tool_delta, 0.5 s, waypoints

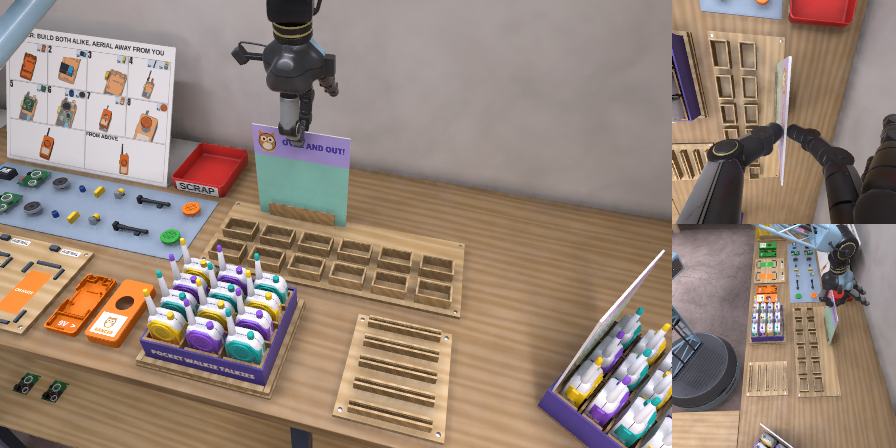R -52 439 730, 3 99 10, 24 -11 96, 4, tips 0 -14 176, 30 124 157, 0 14 178, -30 125 157. Camera 650, 2 67 74, 100 -3 0

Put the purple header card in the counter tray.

R500502487500500500496t500527486i500493506m500461478r500493506
